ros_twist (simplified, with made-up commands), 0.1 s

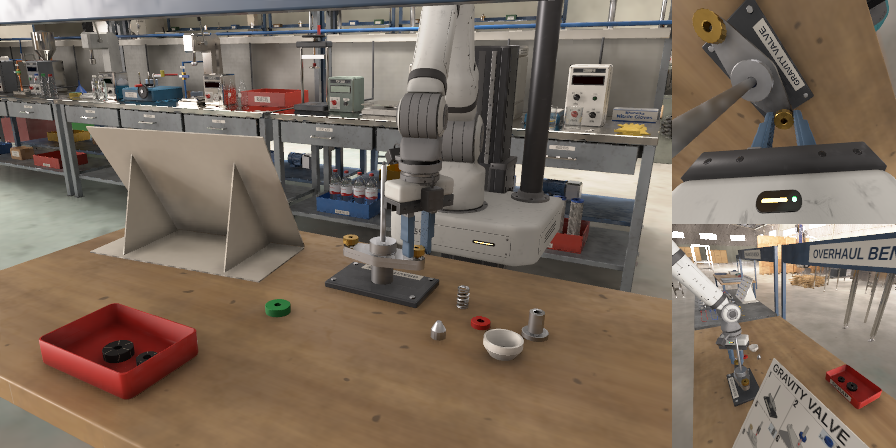R 456 79 87, 0 0 -100, -87 49 0, 27. Base. Camera 1275 421 420, -81 -50 -31, -52 85 -1

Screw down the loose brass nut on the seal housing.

twist: {linear: {x: 0.000, y: 0.000, z: 0.000}, angular: {x: 0.00, y: 0.00, z: -0.89}}
gripper: {position: 0.000}
cmd_vel: {linear: {x: 0.000, y: 0.000}, angular: {z: 0.00}}
